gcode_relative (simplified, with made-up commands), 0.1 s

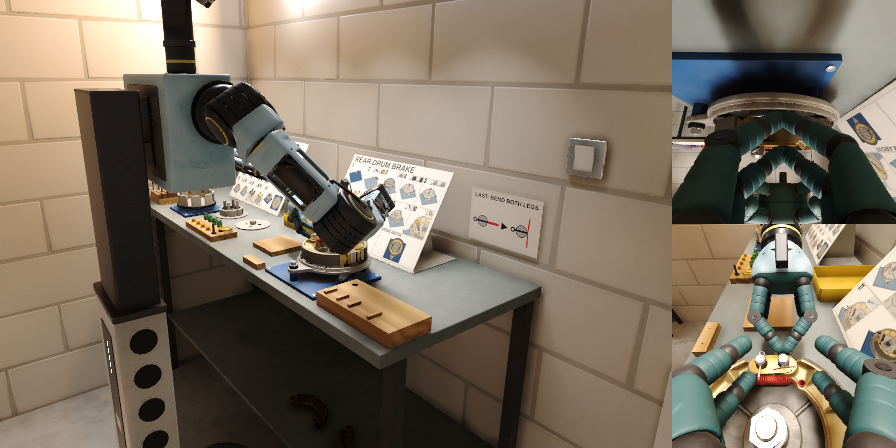R 433 4 130, -3 89 -46, 100 3 0, 54, tips 19 -35 131, 19 35 131, -19 35 131, -19 -35 131. L 430 66 83, 3 -77 -64, 100 4 0, 0, tips 19 4 131, 19 -6 131, -19 -6 130, -19 5 131. Base. Camera -309 -1103 527, 54 79 -29, 82 -57 0

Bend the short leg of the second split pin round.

T1 G91 G1 X6.2 Y3.5 Z-3.1 A-1.3 B-0.2 C-0.1 S53.6
T2 G91 G1 X0.0 Y0.0 Z0.0 A0.0 B0.0 C0.0 S0.3
